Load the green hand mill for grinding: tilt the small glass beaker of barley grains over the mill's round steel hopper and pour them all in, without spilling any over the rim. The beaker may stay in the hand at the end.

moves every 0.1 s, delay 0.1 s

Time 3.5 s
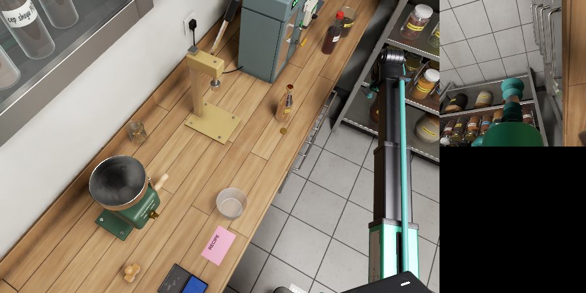C559 R647746458500600500414500551040e642702433

hold
R496501499500501501500
R491501498500502502500
R480503496499503505500
R468505495499505508500
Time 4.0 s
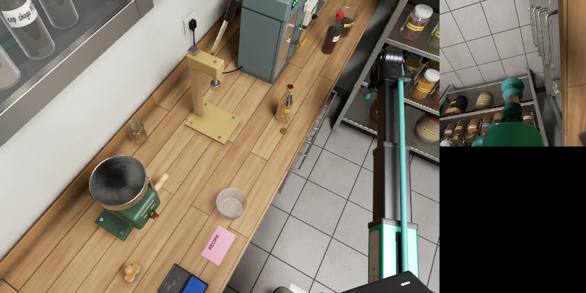C559 R643747457497600500415497553040e640703433

R456507493498507511500
R447507491498509513500
R444508491498509513500
R443508491498509513500
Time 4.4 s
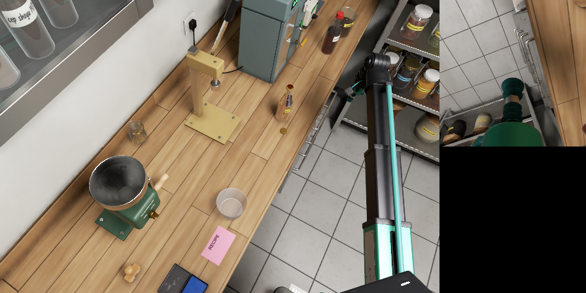C559 R622750453480598498423485562040e629706430

R443508491498509514500
R442509491498509514500
R443509491498509513500
R443509492498508513500
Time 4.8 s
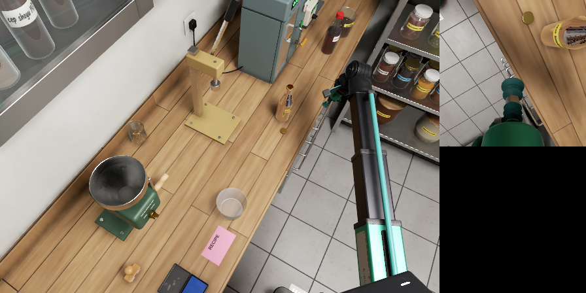C559 R599754450462593499435475572040e616712425

R442508492498508513500
R442508492498508512500
R443509492499508512500
R443509492499508512500
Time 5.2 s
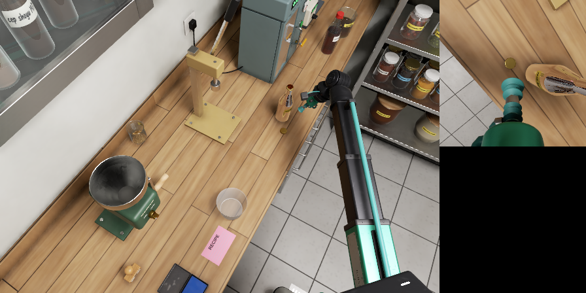C559 R575757447447585502449466579040e601718421

R443509492499508512500
R444508493498508512500
R442509493498508512500
R443509493498508511500
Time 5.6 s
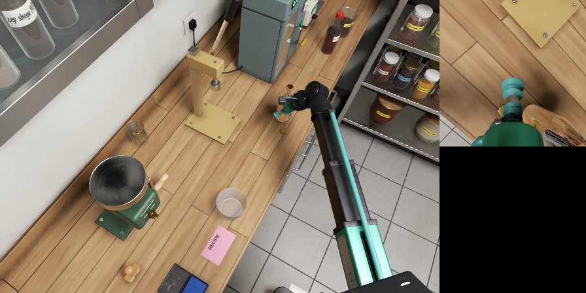C559 R551761444434575507465461585040e586726415

R443509492499507511500
R444509493499507511500
R442509493499507512500
R443509494499507511500
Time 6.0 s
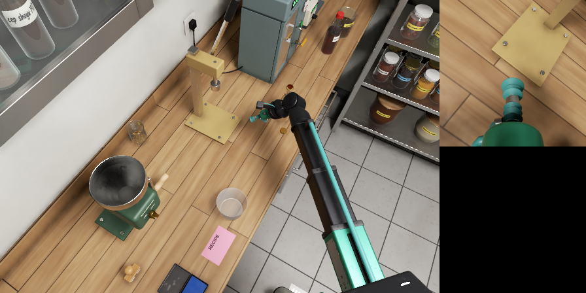C559 R527765441424564513480459589040e569734410

R442510494498507511500
R443509494498508511500
R442509494498508511500
R443509494499507511500
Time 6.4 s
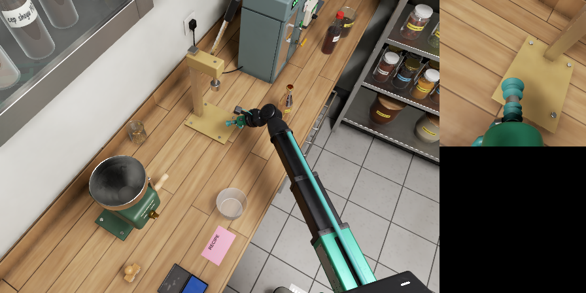C559 R504769438417552520496460591040e552742405

R443510494499507511500
R443511494499507511500
R443509495499507511500
R442510496498507511500
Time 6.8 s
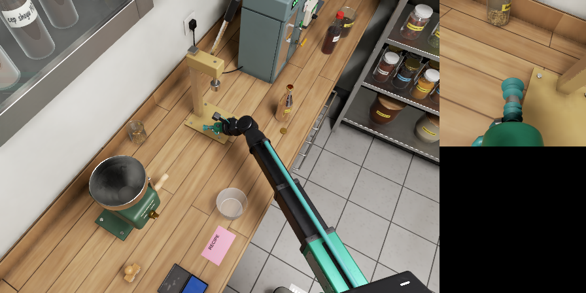C559 R480773436412539527511462592040e532751400

R444510496498507511500
R443510496498507511500
R443511496499507511500
R443511497498508512500
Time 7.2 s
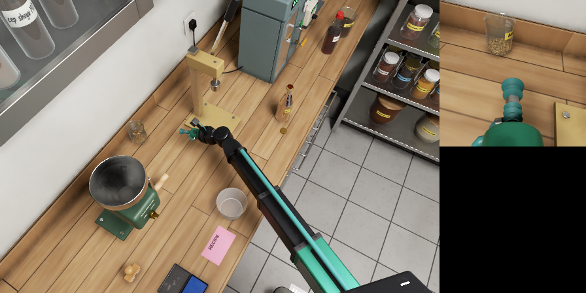C559 R456777434410526535526467591040e512761396

R446511498498508512500
R452511499498508512500
R465508500499506509500
R478506501499504507500
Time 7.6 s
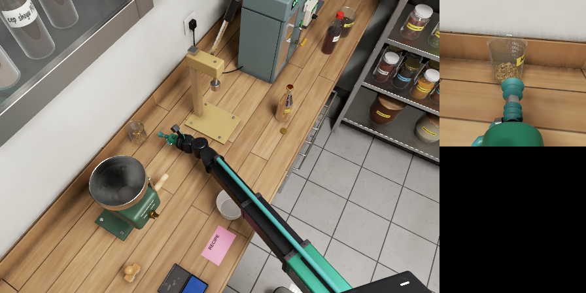C559 R437782434411513544540475588040e494770393

R489503501499502504500
hold
R500500500
hold
hold
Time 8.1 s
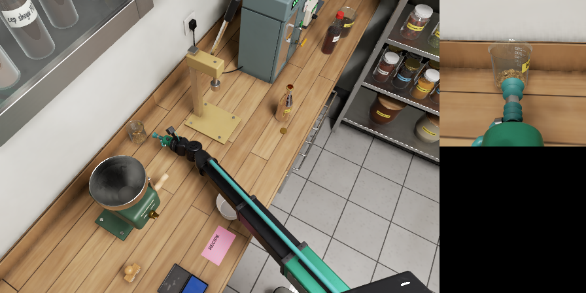C559 R434783434412511546543477588040e491772392

R499500501
R496502502
R490506504500498500500
R485510507500497500460
R481510509500496500500
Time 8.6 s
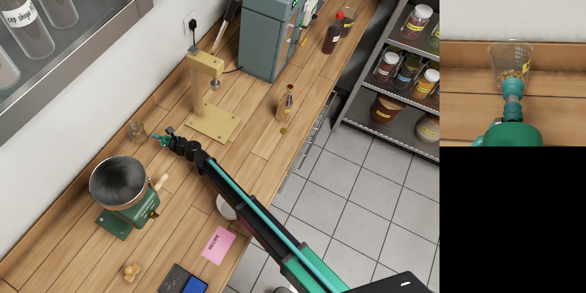C559 R431784435411511544541477588040e488774395

R481508509500497500500
R483505508500498500500
R486503506
R490501504500499500500
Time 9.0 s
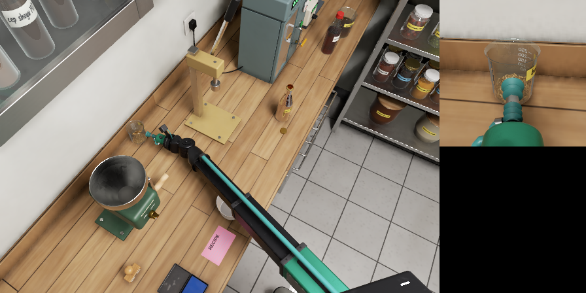C559 R424787439409511541538477590000e482777400

R493500503
R494500503
R495500503
R496500502
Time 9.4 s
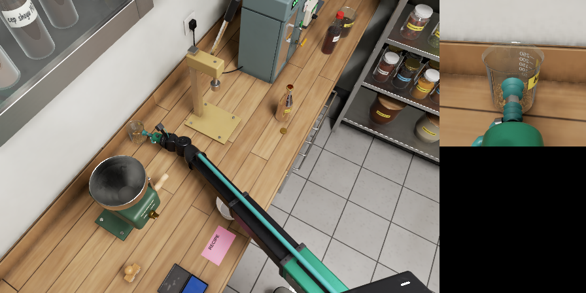C559 R420788440409511540537477590000e479777402

hold
R500500500
hold
hold
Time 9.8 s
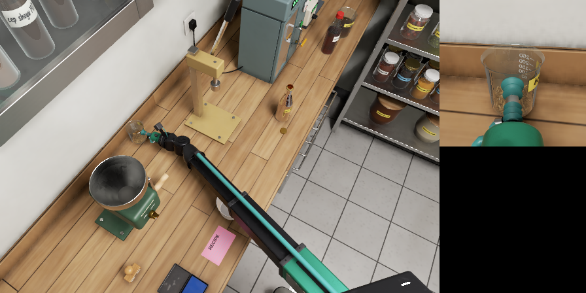C559 R420787441409510541537477590000e479777402

hold
R500496499
R501491499500500500500
R502482497
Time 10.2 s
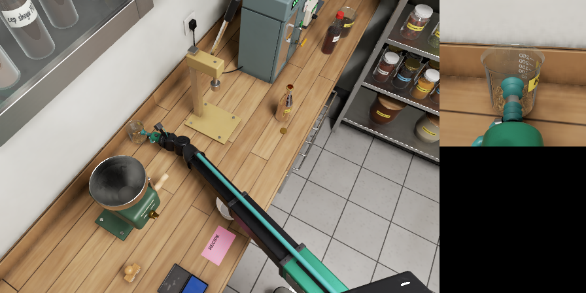C559 R420787440409511541537477590000e479776401

R505474494501500501500
R509465488501499503500
R513461482502498504500
R516455476502498505500
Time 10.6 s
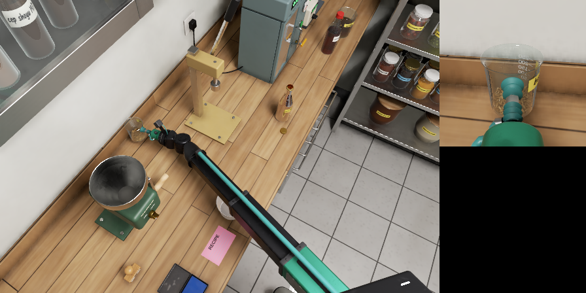C559 R422776437409508540537477590000e483766397

R517453472502498505500
R518454470503498504500
R517454469504498502500
R516455468506497500500
